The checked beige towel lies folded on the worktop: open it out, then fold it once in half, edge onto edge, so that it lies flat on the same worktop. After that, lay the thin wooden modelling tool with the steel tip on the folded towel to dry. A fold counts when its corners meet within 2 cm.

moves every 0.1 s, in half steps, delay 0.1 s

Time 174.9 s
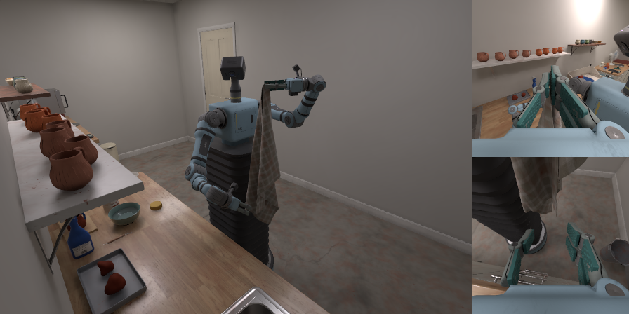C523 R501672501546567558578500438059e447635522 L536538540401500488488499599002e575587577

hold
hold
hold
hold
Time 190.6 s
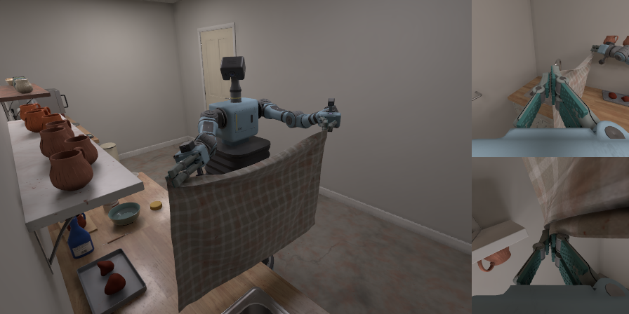C523 R460570387477500403594474478002e466591499 L583569475462500407407501538002e577587578

hold
hold
hold
hold
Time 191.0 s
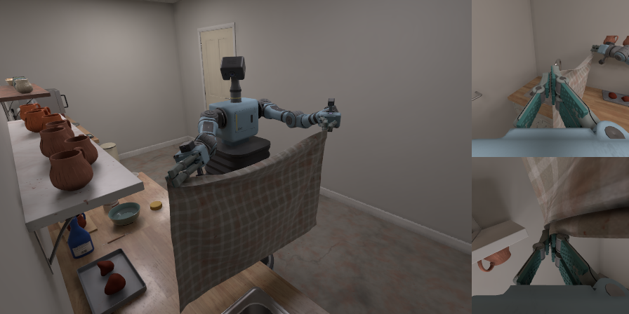C523 R460570387477500403594474478002e466591499 L583569475462500407407501538002e577587578

hold
hold
hold
hold
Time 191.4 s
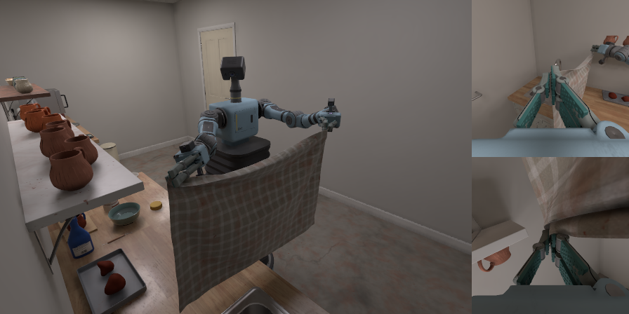C523 R460570387477500403594474478002e466591499 L583569475462500407407501538002e577587578

hold
hold
hold
hold
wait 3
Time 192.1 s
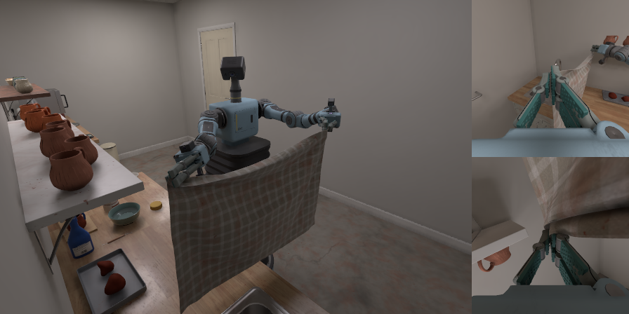C523 R460570387477500403594474478002e466591499 L583569475462500407407501538002e577587578

hold
hold
hold
hold
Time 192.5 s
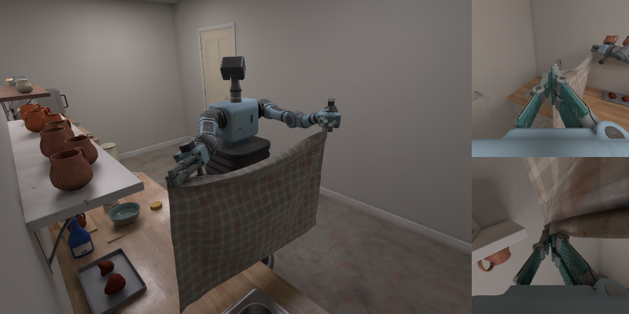C523 R460570387477500403594474478002e466591499 L583569475462500407407501538002e577587578

hold
hold
hold
hold
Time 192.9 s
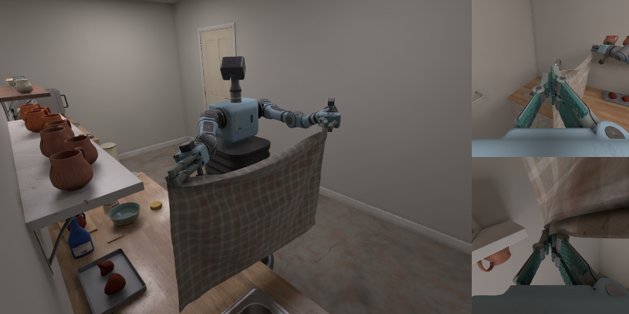C523 R460570387477500403594474478002e466591499 L583569475462500407407501538002e577587578

hold
R499500502 L500502500
R498508499 L502512496500496500500
R497518497499500497500 L502524495499494502500
R495530491 L502538490499494502500
R491538491499500497500 L496544489
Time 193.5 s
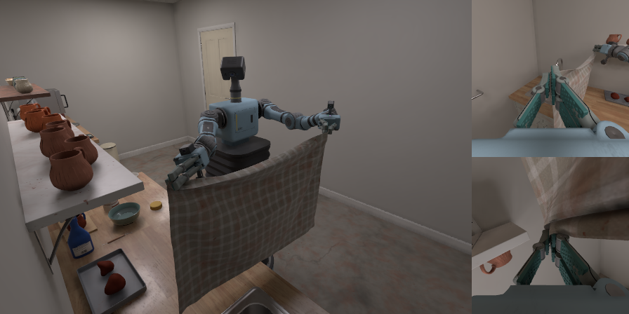C523 R459573387477500403594473478002e466592499 L583572474465500406406500535002e576590578

R481538494500502496500 L485544494500502500500
R470534500499504493500 L476540500500508500500
R457528509499506493500 L463534510500516500500
R448526519497506492500 L452530518497522501500
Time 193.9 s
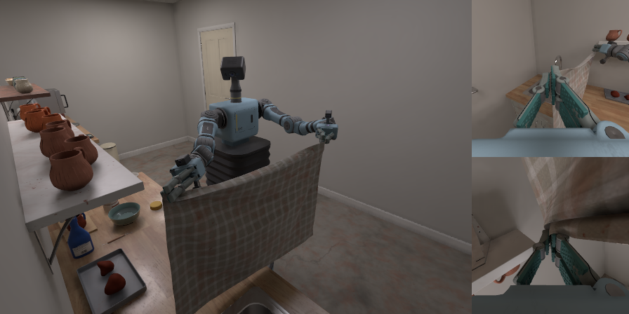C523 R455580385476500403592470477002e464594500 L580581473462499408408500538002e574595578

R447524520498504490500 L451526522497524501500
R446524522496502489500 L451526522497524501500
R446524522494502489500 L454526521497522501500
R451522522492500488500 L456524520497522503500
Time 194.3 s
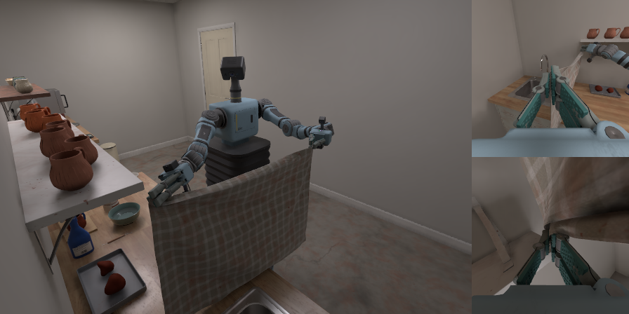C523 R444586390474499404590463476002e454603502 L570587476448497414414500552002e573599578

R454522525494500489500 L457526523497522503500
R457522527493500490500 L461526524497520501500
R465522528495502491500 L468526527497520501500
R473522525496502494500 L475524526499518502500
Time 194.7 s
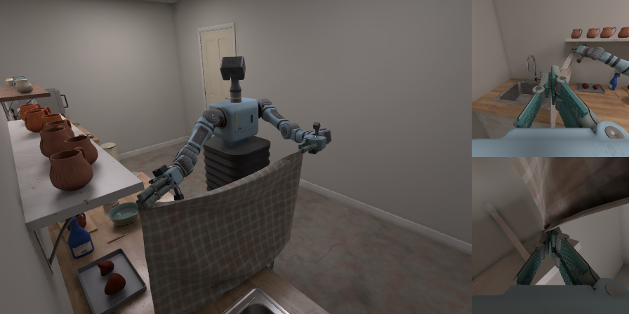C523 R435591395474497404587455478002e442609507 L562593480437495422422500563002e571603578

R482520521498502495500 L483520523499514502500
R487516514 L490518517500510500500
R494508508499500497500 L495510511
hold
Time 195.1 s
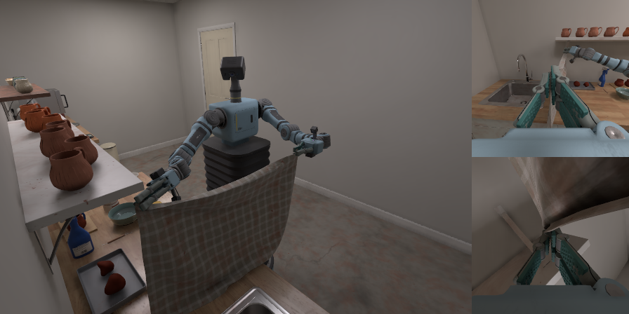C523 R431594398473496404585452478002e434611510 L559597484431494428428500569002e571605579

hold
hold
hold
hold
